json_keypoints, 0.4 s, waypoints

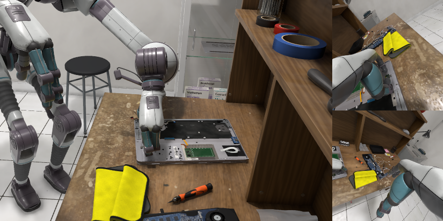R 802 -296 277, 0 0 -100, 100 0 0, 119, tips 21 -13 152, 30 130 154, 6 130 155. L 845 -17 9, 0 0 -100, -83 55 0, 10, tips 24 -37 134, 26 -80 135, 9 -54 91. Camera 1438 -566 598, -60 63 -49, 69 72 6
{"right": {"points": [801.9, -296.1, 397.3, 732.5, -296.2, 277.2, 871.5, -296.0, 277.3], "thumb": [21.3, -13.4, 152.0], "index": [30.0, 129.5, 153.6], "middle": [5.7, 130.2, 154.5]}, "left": {"points": [844.6, -16.7, 129.3, 832.2, -8.5, 9.3, 857.0, -24.8, 9.3], "thumb": [23.7, -36.8, 133.5], "index": [26.2, -80.1, 135.2], "middle": [9.0, -53.6, 90.9]}}

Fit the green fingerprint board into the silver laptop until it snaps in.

{"right": {"points": [801.8, -295.9, 397.3, 732.4, -296.0, 277.2, 871.4, -295.9, 277.4]}, "left": {"points": [842.5, -6.6, 177.6, 830.1, 1.7, 57.6, 854.9, -14.7, 57.6], "thumb": [23.8, -36.3, 133.6], "index": [26.3, -79.6, 135.1], "middle": [9.0, -54.7, 92.3]}}
